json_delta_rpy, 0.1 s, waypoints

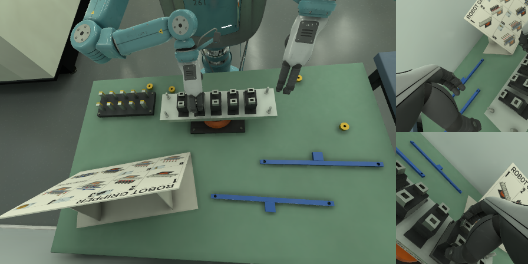R 478 -54 125, 0 0 -100, 100 1 0, 48, tips 16 15 125, 21 78 126, 4 78 125. L 492 180 243, 0 0 -100, -97 26 0, 63, tips 15 -8 125, 22 -86 125, 5 -85 125. Base. Camera 808 22 678, -36 -13 -92, -2 99 -13

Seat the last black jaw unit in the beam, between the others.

{"right": {"position": {"x": 0.0, "y": 0.1, "z": -4.1}, "rotation": {"roll": -0.1, "pitch": 0.5, "yaw": -0.3}, "grip": 0.35, "thumb": {"thumb_x": 1.9, "thumb_y": 27.0, "thumb_z": -6.1}, "index": {"index_x": -0.5, "index_y": -18.4, "index_z": -3.3}, "middle": {"middle_x": 0.3, "middle_y": -10.1, "middle_z": -2.2}}, "left": {"position": {"x": -0.3, "y": -0.1, "z": -0.1}, "rotation": {"roll": 0.0, "pitch": 0.1, "yaw": 0.7}, "grip": 0.66, "thumb": {"thumb_x": 0.0, "thumb_y": -0.1, "thumb_z": 0.0}, "index": {"index_x": 0.0, "index_y": -0.2, "index_z": 0.0}, "middle": {"middle_x": 0.0, "middle_y": -1.0, "middle_z": 0.0}}, "base": {"forward": 0.4, "left": -0.3, "turn_left": 0.0}}
